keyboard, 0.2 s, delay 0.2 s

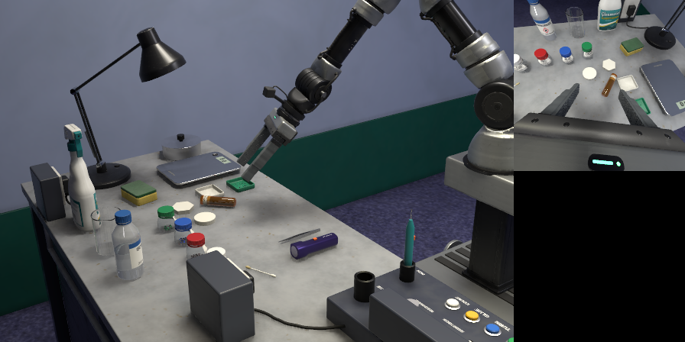R -52 619 1467, -65 75 -10, -14 2 99, 96. Camera 740, -1 39 92, 100 4 0

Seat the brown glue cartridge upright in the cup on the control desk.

> a12 f7 w5 k1 e3 l8 x29
